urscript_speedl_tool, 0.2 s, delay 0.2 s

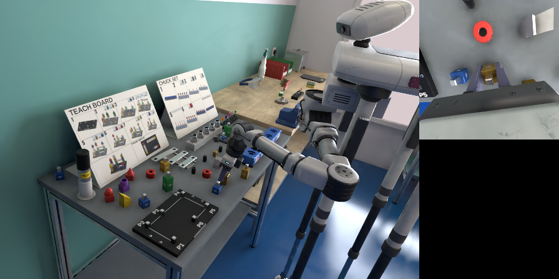R 135 668 965, -19 98 8, 39 0 92, 28. Base. Camera 1579, 6 47 88, 99 -12 0

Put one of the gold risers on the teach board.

speedl(in_tool([0.044, 0.000, -0.212, 0.00, 0.00, 0.00]), a=5)
rq_move(254)
set_base([0.000, 0.000, 0.00])
